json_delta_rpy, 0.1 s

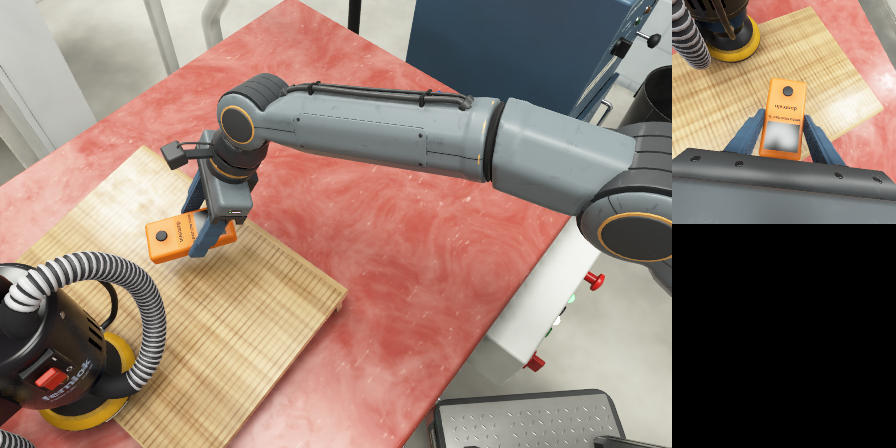R 398 789 1027, -4 45 -89, 97 22 7, 66. Camera -42 619 1732, 53 -7 -85, -8 -100 3

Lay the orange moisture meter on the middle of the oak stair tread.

{"arm": {"position": {"x": -5.5, "y": 7.1, "z": -4.0}, "grip": 0.43}}
